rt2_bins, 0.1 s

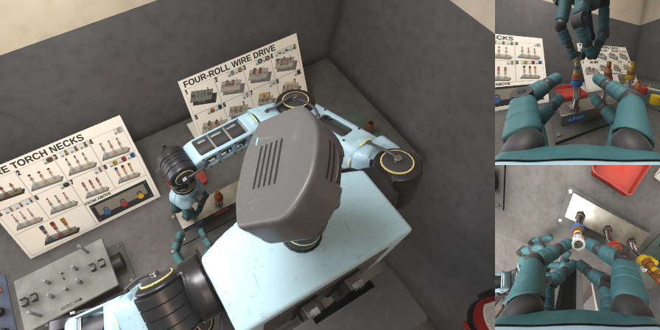R 337 117 179, 0 0 -100, 42 -91 0, 13, tips 18 -13 130, 19 16 130, -19 4 130, -19 -7 130. L 290 151 120, 90 -38 22, -39 -92 0, 42, tips 19 29 131, 19 -30 132, -19 -29 131, -19 29 131. Base. Camera -88 165 1079, 45 -23 -86, -49 -87 -2

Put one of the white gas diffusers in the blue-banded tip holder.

0 128 128 128 128 128 128 255 128 128 128 128 128 128 128 128 128 128 128 128 128 128 128 128 128 128 159 128 128 128 128 128 128 128 128 128 128 128 128 128 128 128
